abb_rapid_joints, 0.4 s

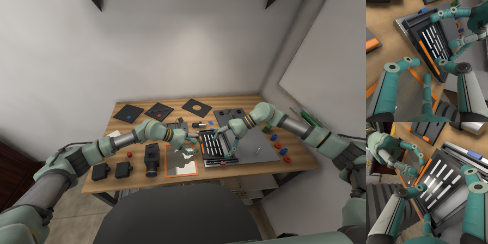R joints 53 58 -64 94 -84 74 -92, 472 -206 847, -1 76 -65, 1 -65 -76, 104, tips 0 -8 146, 73 38 146, -76 46 141. L joints 57 23 -78 93 -104 47 -48, 472 -112 819, 0 -82 -57, 0 -57 82, 36, tips 0 26 147, 22 -13 146, -23 -13 147. Torso joints 331. Base. Head -6 46. Camera 106 -9 1367, 69 -7 -72, -10 -100 0
T_ROB_R: MoveAbsJ [53.1,57.5,-63.8,94.0,-83.6,74.2,-92.4], vmax, fine, tool0;
T_ROB_R: g_MoveTo 103.6;
T_ROB_R: Set_thumb [0.0,-8.2,146.4];
T_ROB_R: Set_index [72.7,38.2,146.0];
T_ROB_R: Set_middle [-76.4,45.7,140.5];
T_ROB_L: MoveAbsJ [57.0,22.5,-77.8,93.3,-103.9,47.1,-48.4], vmax, fine, tool0;
T_ROB_L: g_MoveTo 36.1;
T_ROB_L: Set_thumb [0.0,25.9,146.8];
T_ROB_L: Set_index [22.4,-12.8,146.2];
T_ROB_L: Set_middle [-23.2,-12.9,147.1];
Set_torso [330.7];
Set_base [0.0,0.0,0.0];
Set_head [-5.7,45.8];

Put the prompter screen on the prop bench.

T_ROB_R: MoveAbsJ [53.2,57.9,-63.5,94.6,-83.4,73.9,-91.7], vmax, fine, tool0;
T_ROB_R: g_MoveTo 101.2;
T_ROB_R: Set_index [71.6,38.3,146.0];
T_ROB_R: Set_middle [-75.4,45.2,141.0];
T_ROB_L: MoveAbsJ [58.0,24.0,-77.7,95.0,-103.9,48.1,-47.6], vmax, fine, tool0;
T_ROB_L: g_MoveTo 36.6;
T_ROB_L: Set_thumb [0.0,26.0,146.8];
T_ROB_L: Set_index [22.8,-12.5,146.2];
T_ROB_L: Set_middle [-23.4,-12.7,147.1];
Set_head [-5.7,45.6];
